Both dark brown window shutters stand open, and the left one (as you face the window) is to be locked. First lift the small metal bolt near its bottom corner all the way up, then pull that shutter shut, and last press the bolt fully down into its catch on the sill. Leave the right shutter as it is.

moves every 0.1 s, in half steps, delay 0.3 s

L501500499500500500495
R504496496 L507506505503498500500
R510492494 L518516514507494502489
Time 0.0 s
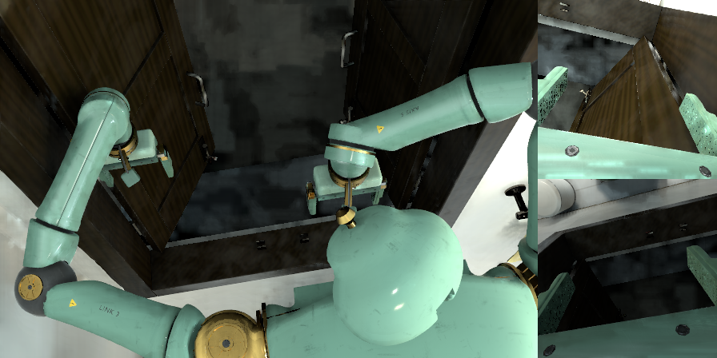C562 R523738360500600501401500485110e587649358 L422735377500600500401500485110e401703312

R522486489 L532532527514490506500
R535482485 L544544538521484508486
R546478483 L555556547525480510500
R554478479 L562564555529476512486
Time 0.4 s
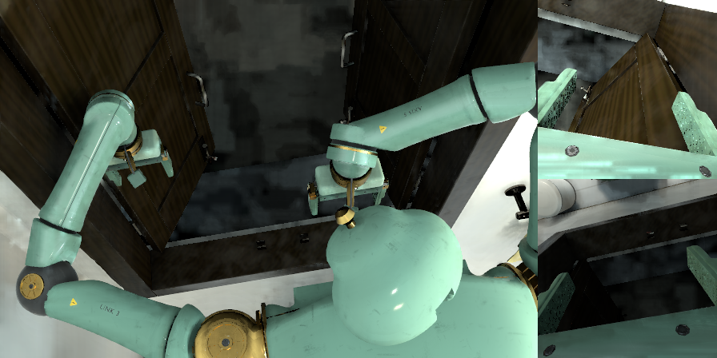C562 R525736359500600501401500485110e589648358 L426739380498600505402499481094e401706313

R558476481 L560572562531476510500
R562474485 L554574570533476511487
R566472487e571490472 L547574574533476511500
R570472489e574492466 L544574576532476512486
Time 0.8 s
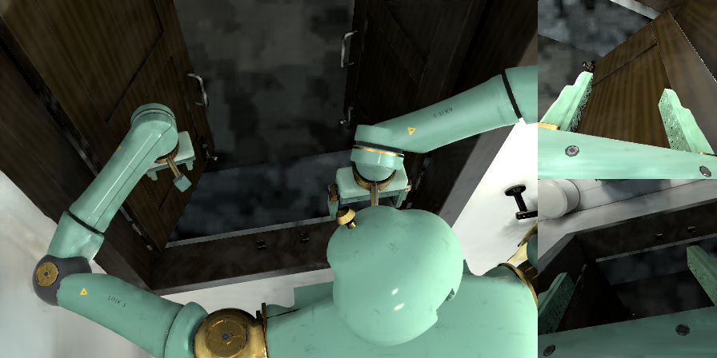C562 R535732355499600501401499485110e600645354 L437752391488597522406496465066e405713320

R571474490 L539574577532476512500
R574476490 L533576580532476512497
R577476493e592530480 L523576581532476512500
R580476496e599548488 L514576582532476512500
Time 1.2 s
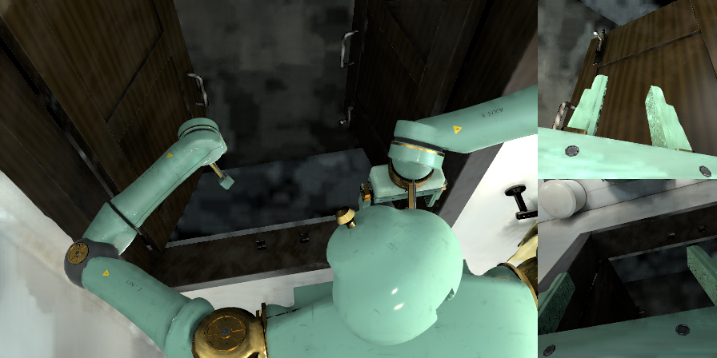C562 R549726353499600501401499485110e616644348 L446768407475589539414499448039e413724331

R578478500e591554491 L506574583533476513500
R571480501e577550488 L501570585533476513500
R555484502e557542486 L495560576529480512500
R540488502e539532490 L492548563525482510500
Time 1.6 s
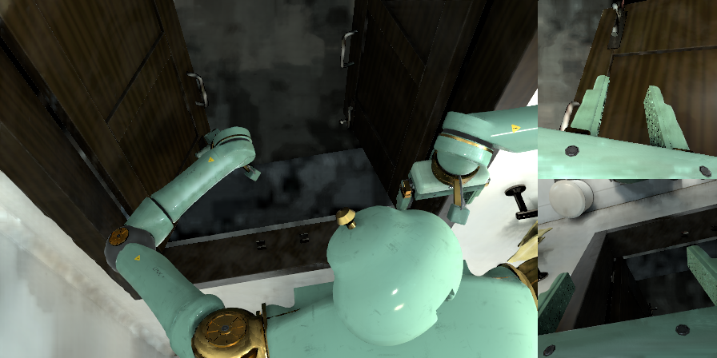C562 R565721352499600501401499485110e636652344 L449784424460576551425504434036e427736340

R523492501e522518494 L489536547521486508500
L489526536515490505500
R501500499 L492516521510494502500
L497506508
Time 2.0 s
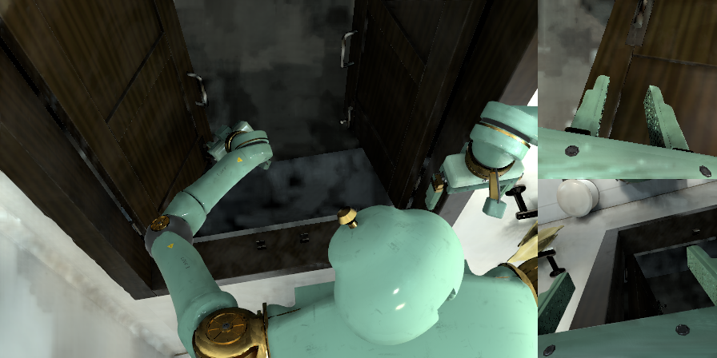C562 R574718353499600501401499485110e646659342 L448795438447563557434511426036e441742347

hold
hold
hold
hold
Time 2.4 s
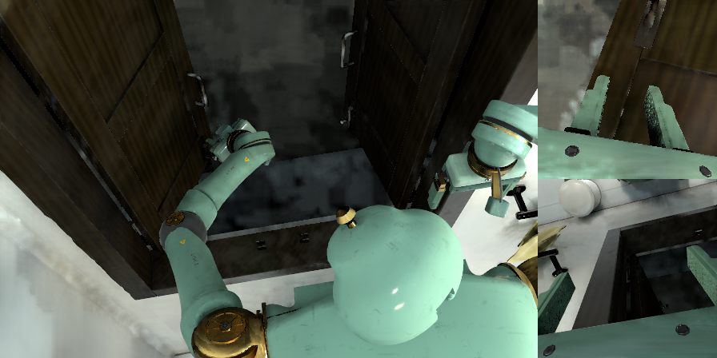C562 R574719353500600501401500485110e646659342 L448797441445560558436514425036e445743348

R499504499e502512509 L500504500e503514495
R499516499e504538523 L499516501e511540488
R501530499e504562531 L500530500e514566482
R501542499e504576531 L500542500e518580481
R500552500e501580531 L500552500e521584481
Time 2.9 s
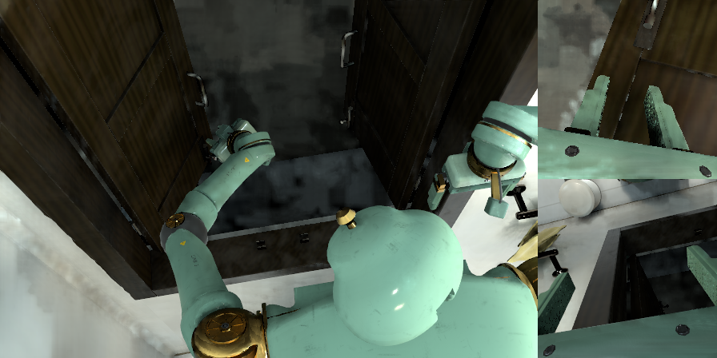C562 R574720353500600501401500485110e646663344 L447798441445561558436514425036e446746347

R500556500e500580530 L500556500e525582483
R500550500e500570524 L500550500e521572487
R500544500e499562517 L499544499e515564490
R499542499e498556515 L499540499e513562491
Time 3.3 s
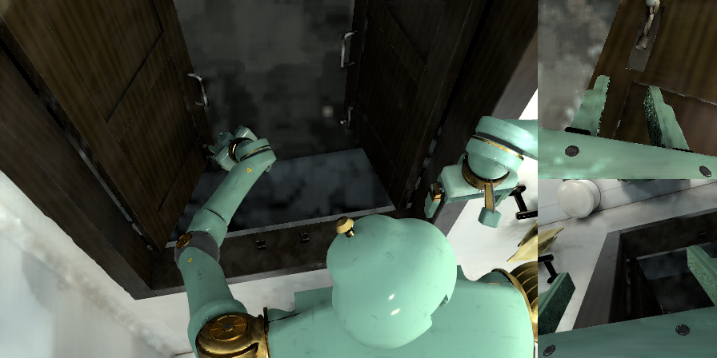C562 R574730353500600501401500485110e647679351 L447809441445561558436514425036e450763344

R499542499e499556514 L501542499e513562491
R500540500e498558513 L503540500e515562492
R501542499e499560514 L500542500e516564491
R501544499e498560515 L500542500e519564491
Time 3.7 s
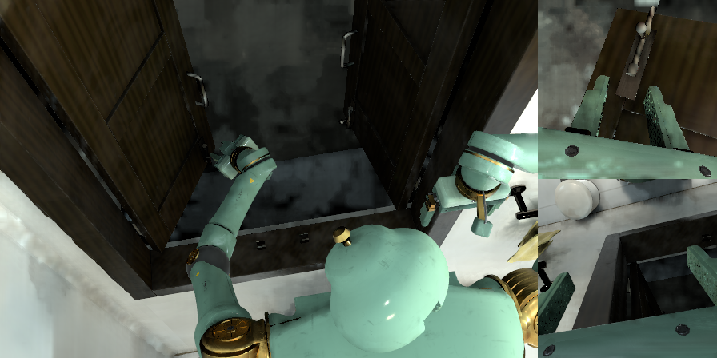C562 R574740353500600501401500485110e646691354 L447818441445561558436514425036e453776342

R499544499e496560517 L501544499e522564491
R499540499e495560518 L499540499e526566490
R499534499e495556515 L499534499e529566490
R501522499e496544514 L500520500e532552491
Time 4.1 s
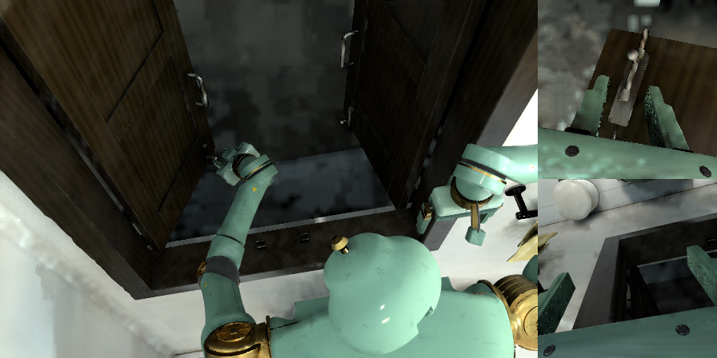C562 R574749353500600501401500485110e646704357 L447828441445561558436514425036e457789340

Re496526511 L500506500501500501500e527528492
L501498499e517508495
hold
hold
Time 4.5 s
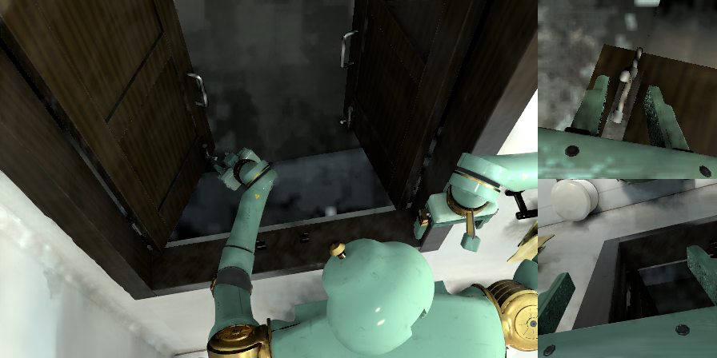C562 R574754353500600501401500485110e645713360 L447832441445560558436514425036e463800338

hold
L488510511
L479520521
L473526530
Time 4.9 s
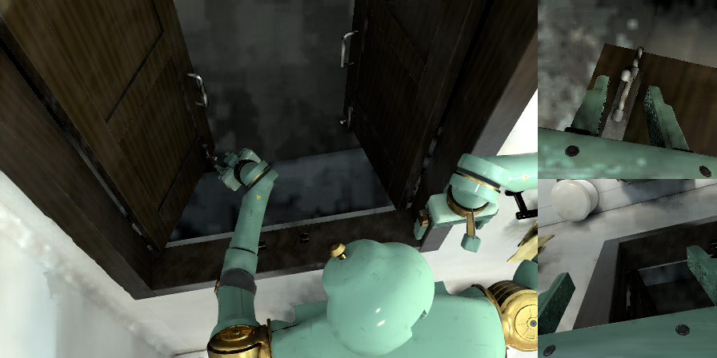C562 R574754353500600501401500485110e645713360 L447832441445560558436514425036e464800338

L473528530
L479524524
L486516515
L493510507
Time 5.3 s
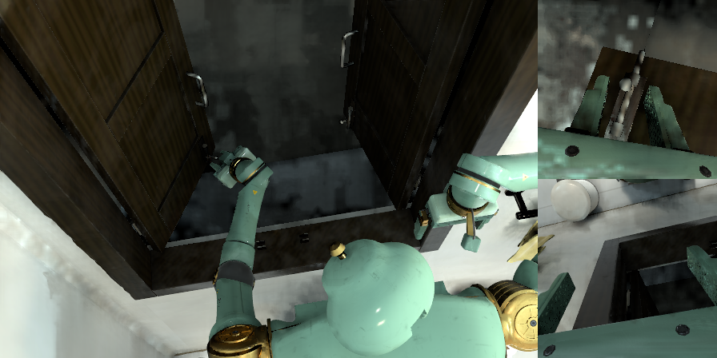C562 R574754353500600501401500485110e645713360 L442837447445560558436514425036e463795344

L494506502
hold
hold
hold
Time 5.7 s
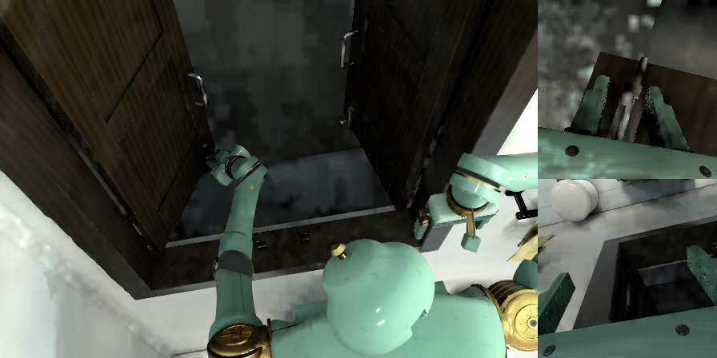C562 R574754353500600501401500485110e645713360 L440840449445560558436514425036e463792347

L500500500500500500464
hold
hold
hold
L497498497
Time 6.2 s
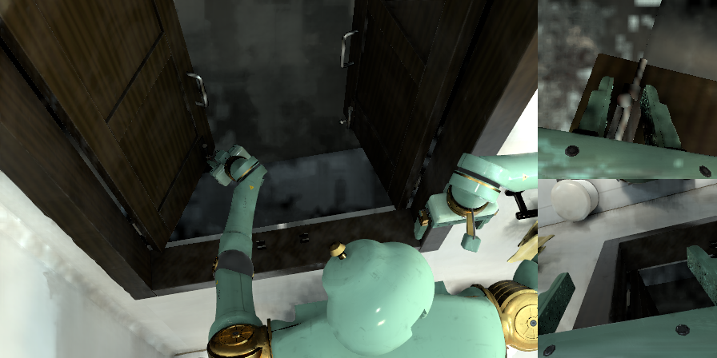C562 R574754353500600500401500485110e645713360 L440840449445560558436514425013e464792347

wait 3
L497488497
L499476496
L500466497
L499464499
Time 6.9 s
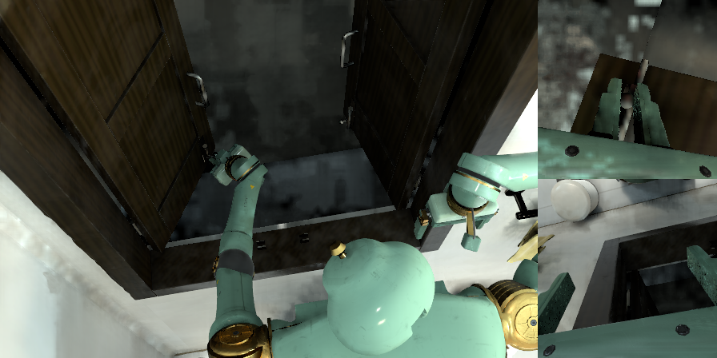C562 R575754353500600500401500485110e645713360 L440840449445560558436514425013e463792347

L497470500
L496480501
hold
hold
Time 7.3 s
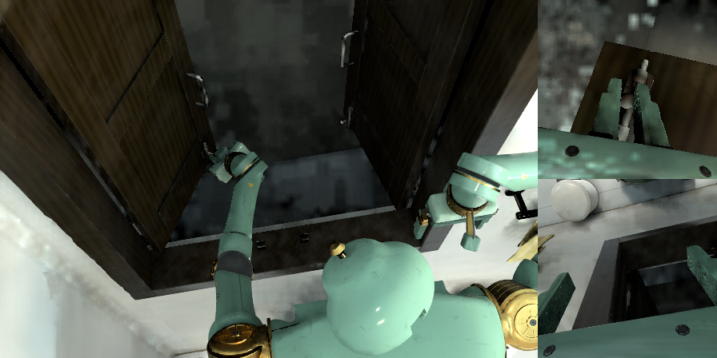C562 R574754353500600500401500485110e645713360 L441834449445561558436514425013e463793346

hold
hold
L513492488501508501500
L528490478501514501500
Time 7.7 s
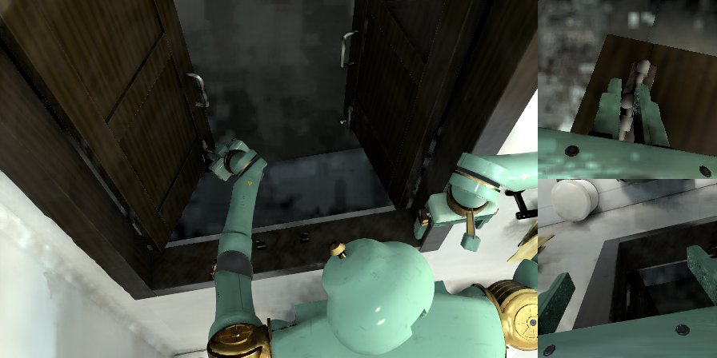C562 R574754353500600500401500485110e645713360 L440833449445561557436514424013e463792346

L545490463501522501500
L555488451501528501500e477546438
L565488437501532501500e469548426
L570490428503536503500
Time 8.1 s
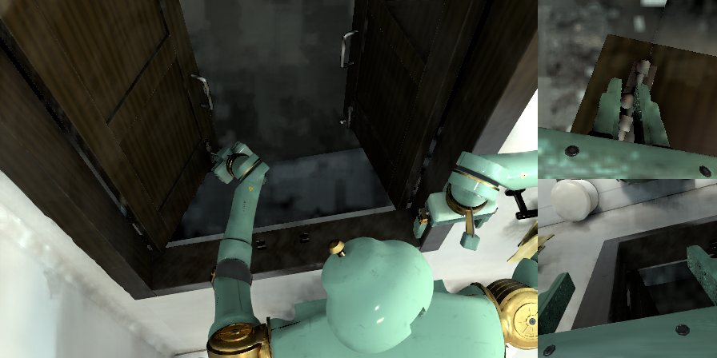C562 R574754354500600500401500485110e645713360 L446833445450561562430514430013e461798340

L567488422503538503500
L562488419503538503500
L555486414501536501500e452518419
L549486408503536500500e444508419
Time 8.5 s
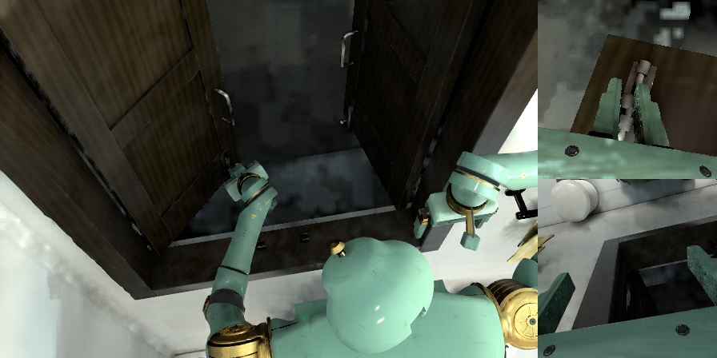C562 R574754353500600500401500485110e645713360 L460833431468561572415514450013e455808323

L542488406504538502500e437498420
L535490404504538502500e432488421
L529490403504538502500e427478423
L523490402504536502500e424466426
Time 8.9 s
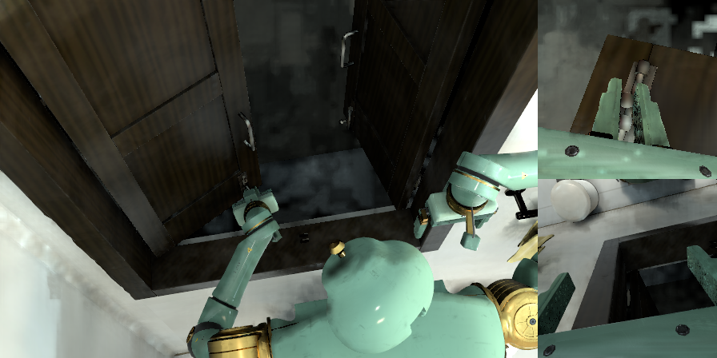C562 R574754353500600500401500485110e645713360 L470833413488561578405514474013e445810306

L515490409503534500500
L509492420501530501500
L504492435501524501500
L502492448503520500500
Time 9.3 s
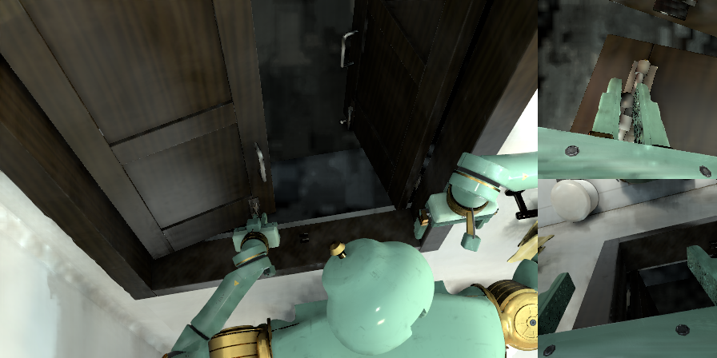C562 R574754353500600500401500485110e645713360 L476833393508561579401515499013e429804291

L501492462503514500500
L502494475503510500500
L501494483503506500500
L502494487503506500500
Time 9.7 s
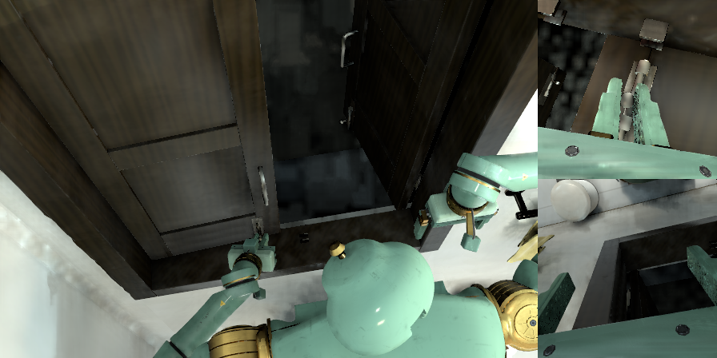C562 R574754353500600500401500485110e645713360 L476833382520561577402514514013e420796283

L502494490
L501492492503504500500
L501492492503504500500
hold
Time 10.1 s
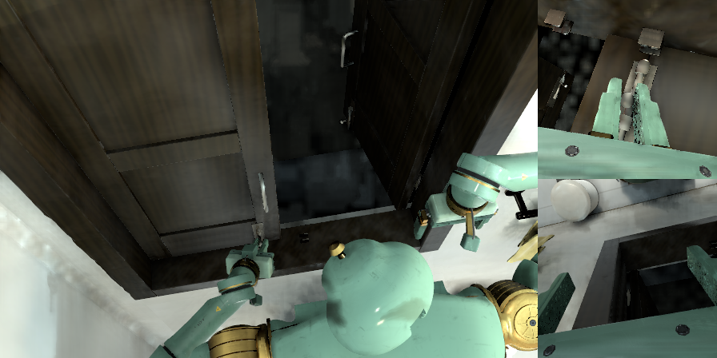C562 R574754353500600500401500485110e645713360 L476833379522561576402514517013e418794281

L501492489501504501500
hold
hold
hold
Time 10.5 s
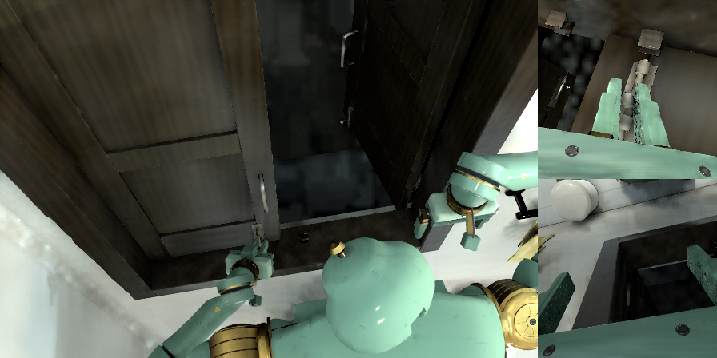C562 R574754353500600500401500485110e645713360 L476833379523561576403514518013e418794281

L502506493
L502518493
L502532493
L502536493
L502532493
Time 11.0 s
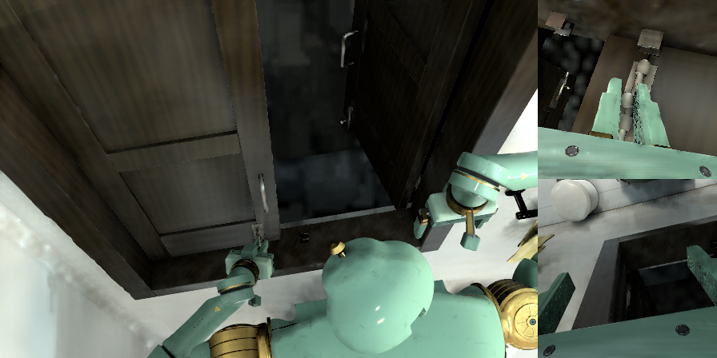C562 R574754353500600500401500485110e645713360 L476834379523560577403514518013e418794281

L502524493
hold
hold
L502508493
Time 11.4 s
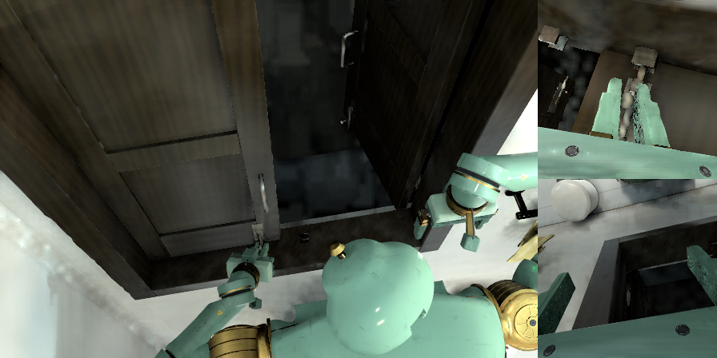C562 R574754353500600500401500485110e645713360 L476840379523560577403514519013e420796280

L502510493
L502512493
L502512493497502500523
hold
hold
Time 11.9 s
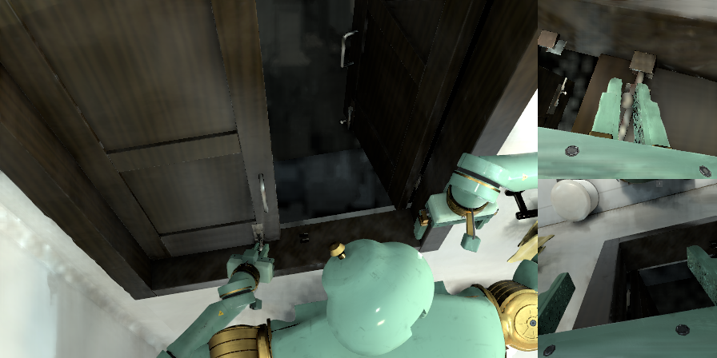C562 R574754353500600501401500485110e645713360 L476840379523559577403514518013e421796280

hold
hold
hold
L500500497
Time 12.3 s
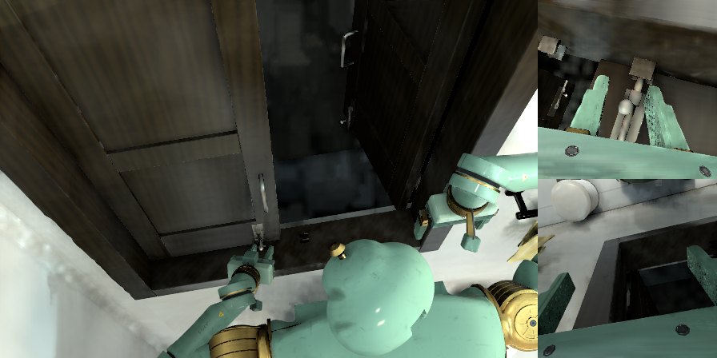C562 R574754353500600500401500485110e645713360 L477842378524560576403514519036e420796280

L498500489
L493498474
L487494458
L482488446
L481476445
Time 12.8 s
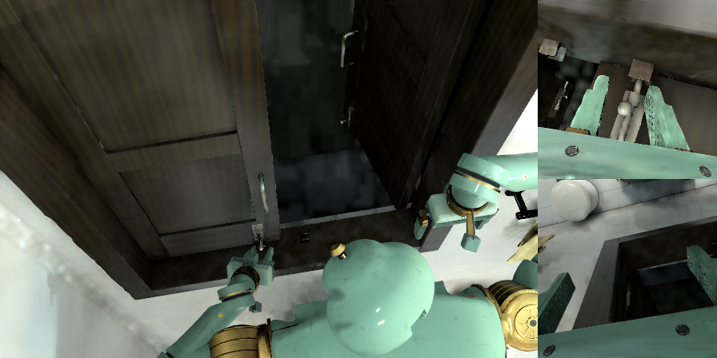C562 R574754353500600500401500485110e645713360 L476842376524561576403514519036e420795278

L486468451
L491468465e477460477
L494472478e482470489
L496482490e490484495
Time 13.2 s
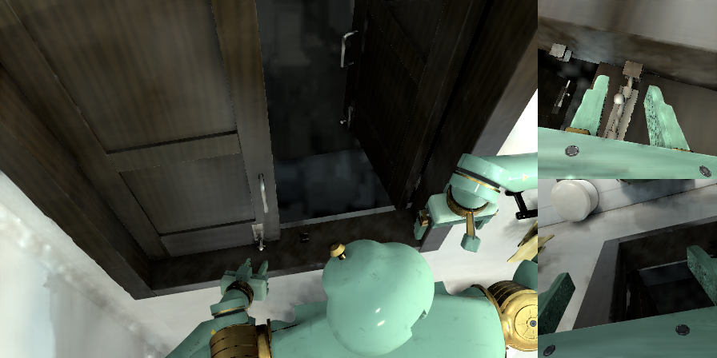C562 R574754353500600500401500485110e645713360 L472837365524560576403514519036e415787269

Le497496497
hold
hold
hold
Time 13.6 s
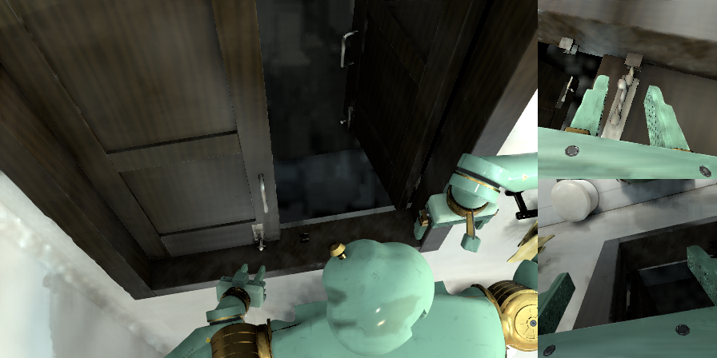C562 R574754353500600500401500485110e645713360 L472833362524561576403514519036e412782267

hold
hold
hold
L500500500
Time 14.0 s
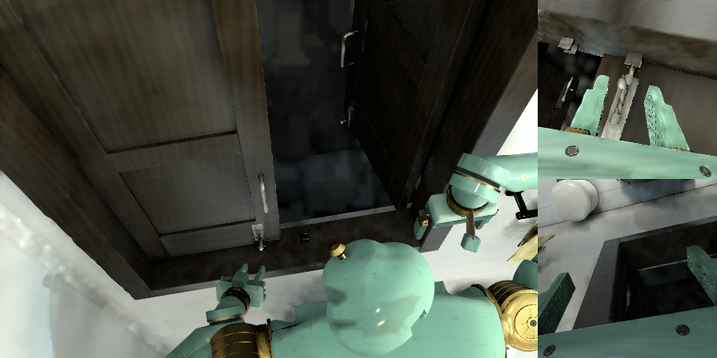C562 R574754353500600501401500485110e645713360 L472833362524560576403514519036e412782267

hold
hold
hold
hold
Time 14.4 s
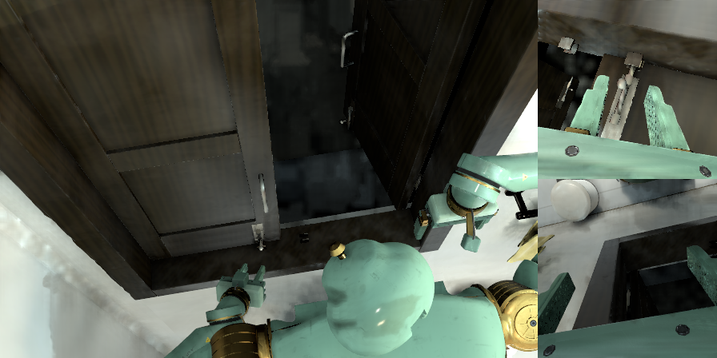C562 R574754353500600501401500485110e645713360 L471834362524560576403514519036e412783267

done
